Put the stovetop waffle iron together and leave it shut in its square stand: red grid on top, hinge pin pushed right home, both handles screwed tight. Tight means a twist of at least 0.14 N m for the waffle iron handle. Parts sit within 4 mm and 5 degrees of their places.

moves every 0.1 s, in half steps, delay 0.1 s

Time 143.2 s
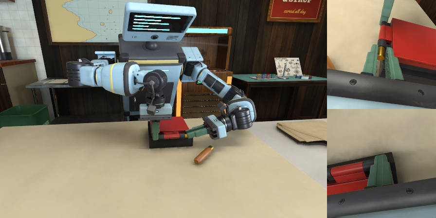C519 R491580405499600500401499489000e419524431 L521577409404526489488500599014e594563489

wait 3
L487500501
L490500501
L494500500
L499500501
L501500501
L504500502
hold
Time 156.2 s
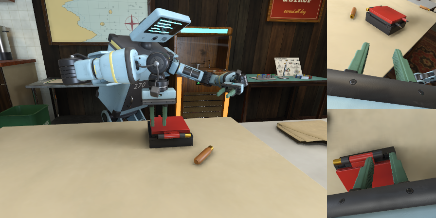C519 R494566403500600500401500487030e419520419 L578560489430525434431500573044e582556595

R481500490 B496498512
R482500492500504500500 B497498511
R485500492500506500500 B497498511
R489502494 B497499510
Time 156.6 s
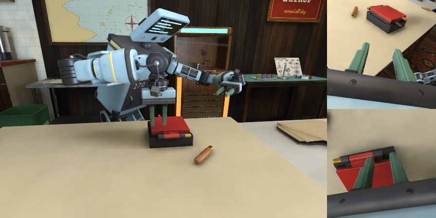C519 R494565404500600500401500487030e419520418 L579560495433525431428500570044e579556600

R490500495500502500500 B497499508
R490498495500502500500 B498499506
R490500495500502500500 B499499505
R495502497500502500500 B499499504
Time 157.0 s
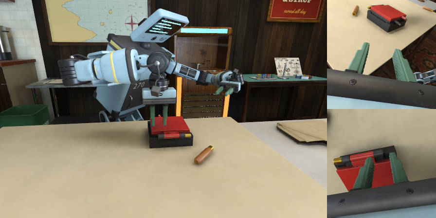C519 R494565404500600500401500487030e419520418 L579560499434525429427500568044e577556604

R499500499 B499499503
R497498500
hold
hold
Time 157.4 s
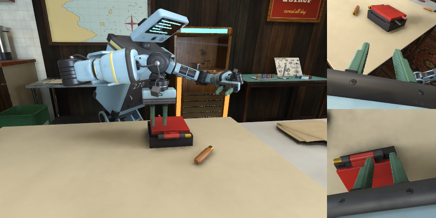C519 R494565404500600500401500487030e419520418 L579560500435525429426500567044e576556605

hold
R504502499500502500500
R509502498500504500500
R516504497500508500500
R523508496500514500503
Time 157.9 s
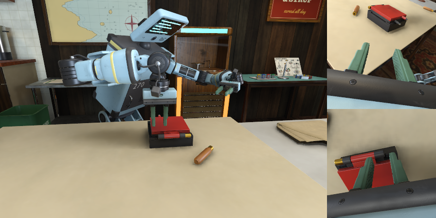C519 R495566403500600500401500488030e420520418 L579560500435525429426500568044e576556605

R532510493500518500500
R542510493500522500505
R547512493500526500500
R550514493500528500500
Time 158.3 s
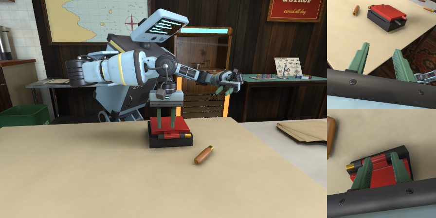C519 R501567402500600500400500499035e427521418 L579560500435525429426500568044e576556605

R551514492499528499500
R550516490499528499504
R547516490500528500500
R547514490500528500500
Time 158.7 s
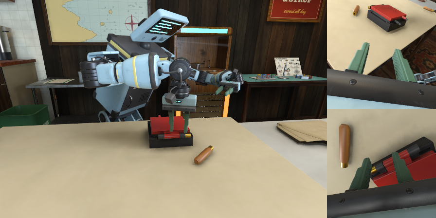C519 R513571400500600501403500523039e439522419 L579560500435525429426500568044e576555605

R550514490497528500500e556498515
R552516489497528500503e561498518
R553514490499528499500
R553516490499526499500
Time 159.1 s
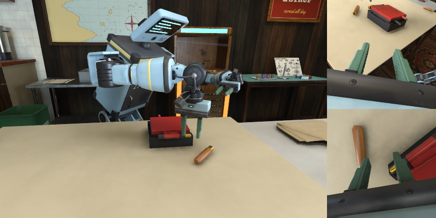C519 R524574398500600500410500544042e452522423 L579560500435525429426500568044e576556605

R549520489499524499500
R542528490500522500500
R524540494500514500500
R510550499499506499503
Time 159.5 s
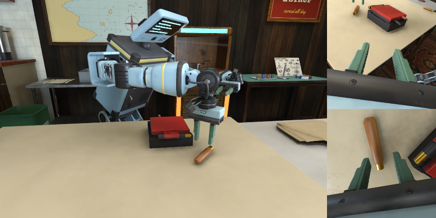C519 R535579396500600500420500560042e466525429 L579560500435525429426500568044e576556605

R503550497
R502540496
R501528499
R499516501
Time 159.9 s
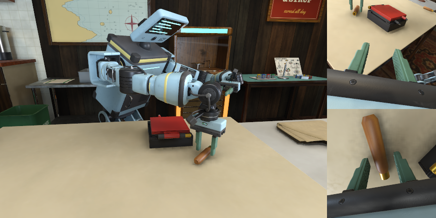C519 R536588396500600500422500562045e468530431 L579560500435525429426500568044e576556605

R499508501
hold
hold
hold
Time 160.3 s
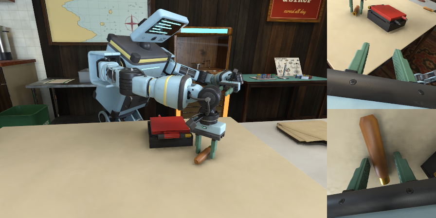C519 R536592396501600500422501562045e467532431 L579560500435525429426500568044e576556605

R500498500500500500460
R500498500500500500460
R500500500500500500460
R500500500500500500472
hold
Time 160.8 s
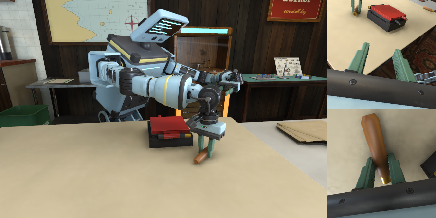C519 R536591396501600500422501562024e467532431 L579560500435525429426500568044e576556605

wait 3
R501494499
R501484499500498500500 L500498500500498500500
R501466499501496501500 L497500500
R499452499500494503500 L492502499499496501500
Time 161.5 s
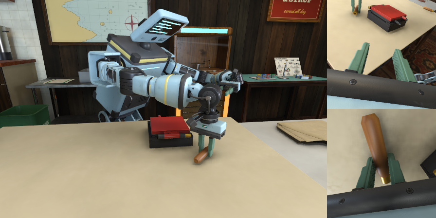C519 R537590396501600500421501562024e468531431 L579560500435525428426500567044e576556605

R500444503499490501500e499466499 L487502498497494503500
R498444507500482500500e496464496 L486502496497494503500
R495454512500474500500 L483504496497494500500
R493466517500466500500 L483504496497492500500
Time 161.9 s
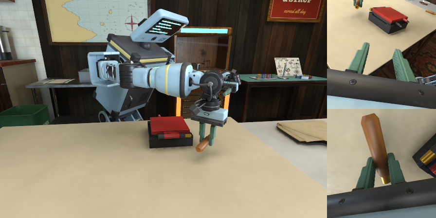C519 R537578396500600500416500555024e468524431 L577560499437523426423500564044e575557608

R492470521501464501500 L482504497497492503500
R490470522501464501500 L482502497497494503500
R490478525500462500500 L483504499496492501500
R489486523500464500500 L483502499496492501500
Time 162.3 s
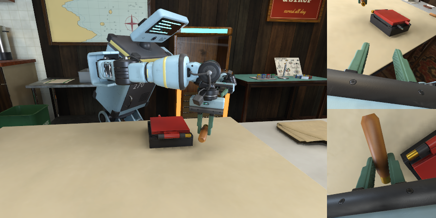C519 R535572400499600500406500534024e463521428 L573561498441521422420501561044e574559611

R490496525500464500500 L485502498499494501500
R490500528501462499500 L486502496499492501500
R490502531501462501500 L485504498497492503500
R490500531501464501500 L483502499496494501500
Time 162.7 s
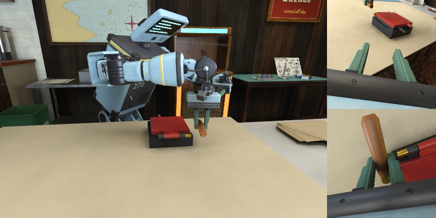C519 R532570406500600499400500502024e458521425 L569562498446519418416502555044e573561615

R490500531500464500500e485496492 L483502499496492501500
R488500529500464500500e481492493 L485502498497492503500
R490498531500464500500 L485502498499492501500
R491500529500462500500 L485502498497492500500
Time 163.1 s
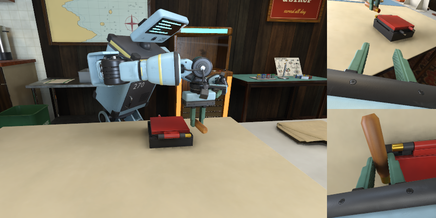C519 R530570412500600499403500477024e454520424 L566562498450516415414502551044e571563618

R490504531501462501500 L483508499497494503500
R488500529501464501500 L483504499497494503500
R488498529500464500500 L483502499496492501500
R488498529500462500500 L482504497496492501500
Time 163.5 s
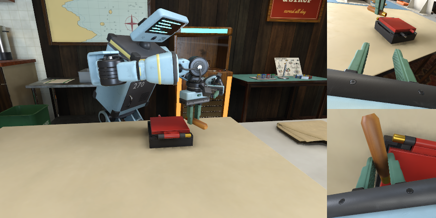C519 R528570419500600499415499447024e451521423 L562563497456513411411502545044e570564621

R491500529500462500500 L482504497499492501500
R491502529501464501500 L485504498499492501500
R490502528501464501500e493494498 L485502498496492501500
R490500528501464499500 L485504498497494503500
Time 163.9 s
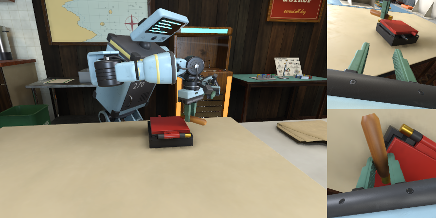C519 R525570426500600499434499425024e449522422 L558564496461511408408502539044e569564623

R491498529501464499500 L483502496497494503500
R490500531500462500500 L483504496497492500500
R488498529500462500500 L485504498497492500500
R487498528500464500500 L486502499497492503500
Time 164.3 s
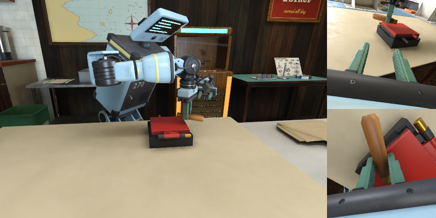C519 R523570433500600500458500409024e447521421 L555564496466508406406502534044e568565624

R487500528500464500500 L485504498497492503500
R488500529500464500500 L485502498496492501500
R488498529501464501500 L485504498497492500500
R487498530501462501500e496496498 L482504497499494501500
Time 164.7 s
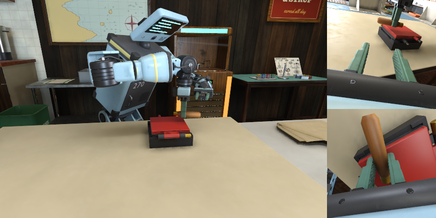C519 R521570438501600500482500402024e445522421 L552565495471506404404501529044e568564625

R487500530500462500500e496496498 L483502496497494503500
R488500529500464500500e496500498 L485502498497492503500
R491498529500464500500e500498500 L483500499496492501500
R491500532500462500500e500498500 L483504499497494500500
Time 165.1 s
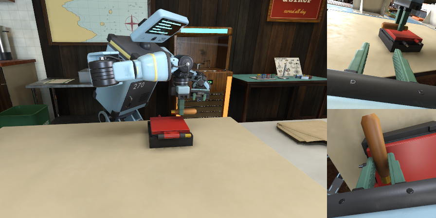C519 R517569445500600500514500401024e445521421 L548566494477503403403501523044e572557624

R491500532500462500500 L483506499499494501500e515468484
R491500529500464500500 L486504499499492501500e514470482
R490500528500464500500 L487506498499492501500e509484484
R491500529500464500500 L486508496499492501500
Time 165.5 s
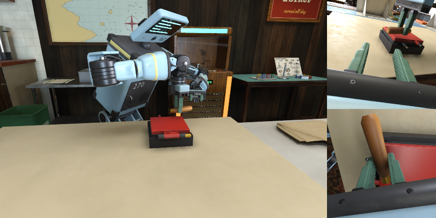C519 R515570452500600500542500409024e445521421 L544567494483501401401500517044e575551621

R488502529500464500500 L485510498500492500500
R488500529500462500500 L485508498500492500500
R488500529501462501500 L485510498500492500500
R490500531501464501500 L487512498500492500500
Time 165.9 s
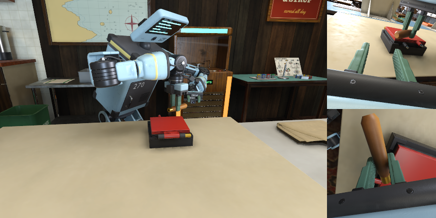C519 R513570459501600500566499425024e446522421 L541568494489500401401500511044e576550617

R490500531500464500500e503496500 L487514498500492500500
R488498529500462500500e504492502 L486514499500492500500
R488498529500462500500 L485512498500492500500
R491500529500464500500 L483512496500492500500
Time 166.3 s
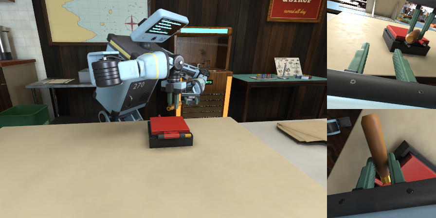C519 R510570465500600500585500447024e447521421 L538571493495500400400500505044e576552614

R493506525500464500500 L485514498500492500500
R493514519500464500500 L485514498500492500500
R494524514501464499500 L486514499500490500500
R495530507500464500500 L484512500500492500500
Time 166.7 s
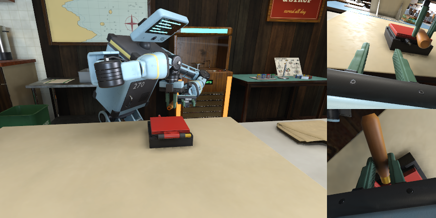C519 R509571471500600500596500473024e449522422 L534574493502500400400500498044e575555610

R497528505500466500500 L484512500500492500500
R498526507500468500500 L486512499500492500500
R497526503500474500500 L490508498500494500500
R499528499500482500500 L493506498500496500500
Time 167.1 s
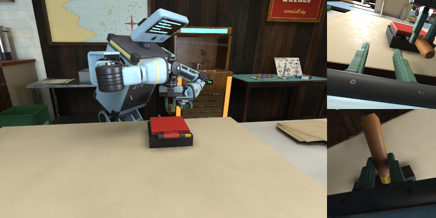C519 R508577472500600500600500499024e449526422 L531577493508500400400500492044e574560606

R497524497500488500500 L497504500
R499516499500492500500 L499502501
R500508500e500496500
hold
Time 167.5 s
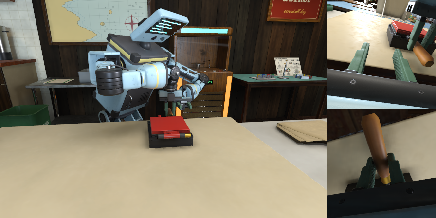C519 R507582472500600500599500510024e449529422 L530578493510500401401500490044e573561605

L500500500
hold
hold
R500498497
R500496494
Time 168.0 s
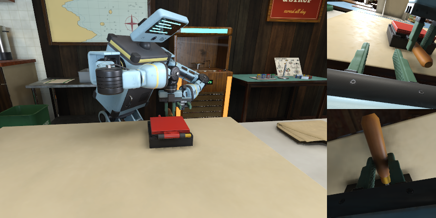C519 R507583472500600500599500510024e449528422 L530578493510500401401500490044e573561605

R500498494
hold
R500500497
R500498494
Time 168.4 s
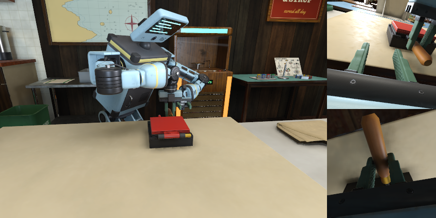C519 R507583471500600500599500510024e448528422 L530578493510500400400500490044e573561605

hold
R500500497
R500502497
R500502497
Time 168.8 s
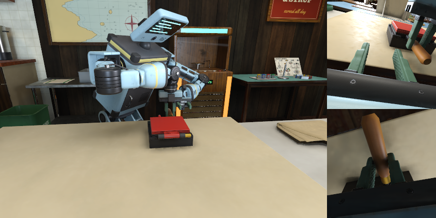C519 R507582470500600500599500510024e448528421 L530578493510500400400500490044e573561605

R500500497
R500500494
hold
R499500496
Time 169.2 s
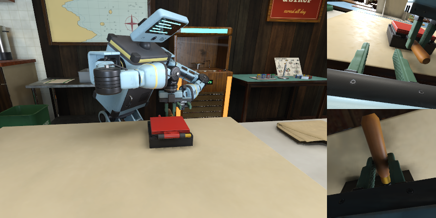C519 R508583469500600500599500510024e447528421 L530578493510500400400500490044e573561605

hold
R500500497
R500500497
hold
R500500500
hold
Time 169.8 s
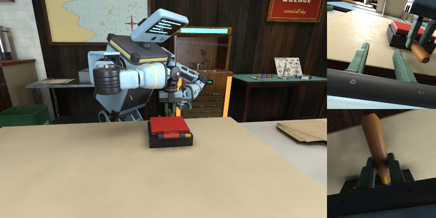C519 R508583469500600500599500510024e447528421 L530578493510500400400500490044e573561605

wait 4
L494500500
L487500498
L478502496
L468504497500500500497
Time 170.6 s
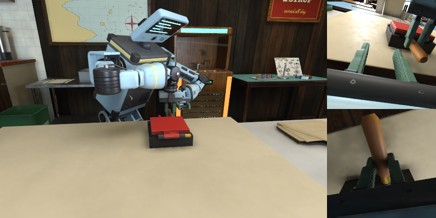C519 R508583469500600500599500510024e447528421 L528578492510500401401500490044e573562604

L455504497
L445504495
L438504491
L434504486e472534444
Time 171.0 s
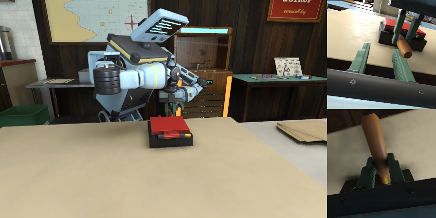C519 R508583469500600500599500510024e447528421 L518579491510500401401500490041e570567598

L440506478e471530440
L454506469500500500495e472524444
L477504459e480510453
L496502450
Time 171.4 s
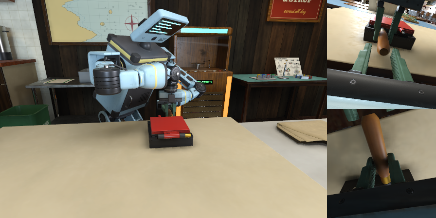C519 R508583469500600500599500510024e447528421 L506580485510500401401500490036e564574585

L504502453
L504502462501500501497
L503500473
L502498485
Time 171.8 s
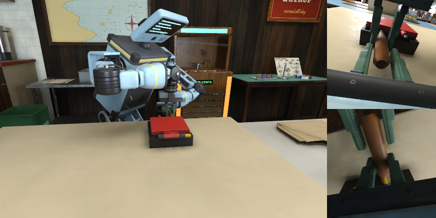C519 R508583469500600500599500510024e447528421 L507580476510500401401500490033e562574578

L503498495
L501500499
hold
hold
L500500500500500500496
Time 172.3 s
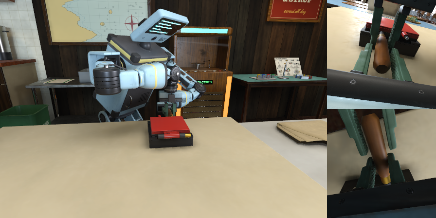C519 R508583469500600500599500510024e447528421 L507580474510501401401500490033e562573577

hold
L499500501500500500470
hold
hold
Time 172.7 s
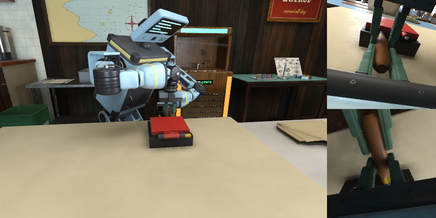C519 R508583469500600500599500510024e447528421 L507580474510501401401500490024e562574577

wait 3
R499500499500500500514
hold
L500500500
hold
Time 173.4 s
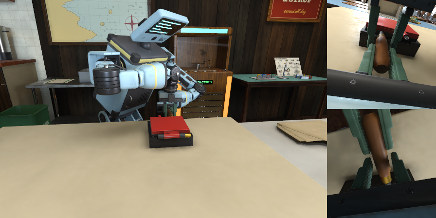C519 R507583469500600500599500510038e447528421 L507580474510500401401500490024e561574577

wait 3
L499500499
hold
L500500497
L500500497503500482500
L500500497504500451500
R500500500 L500500497506500428500
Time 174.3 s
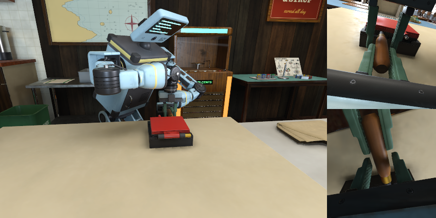C519 R507583469500600500599500510038e447528421 L507580474511501401401505489024e562573576

L500500497508500421500
L499500499508502418500
L499500499508502418500
L499500499508502421500
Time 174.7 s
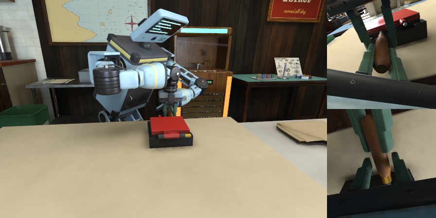C519 R507583469500600500599500510038e447528421 L507580474511501401420559491024e565563569

L500500497508502421500
L499500499508502421500
L499500499508502421500
L499500499508502421500
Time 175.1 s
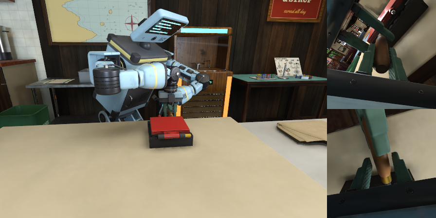C519 R507583469500600500599500510038e447528421 L507580474511500401467594497024e565553562

L499500499509502420500
L499500499509502420500
L497500497508502421500
L499500499505502445500
